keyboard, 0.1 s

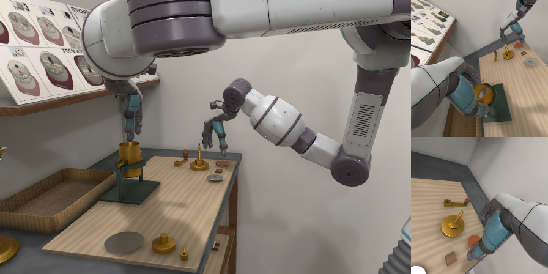R 36 348 1235, 0 100 0, -49 0 87, 104, tips 21 -4 153, 30 121 155, 6 120 154. L -214 214 939, 0 100 0, 5 0 -100, 64, tips 21 -16 153, 30 -99 155, 6 -100 154. Base. Camera 433, 0 24 97, 100 0 0

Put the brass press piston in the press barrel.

L> d9 f5 s20 q2
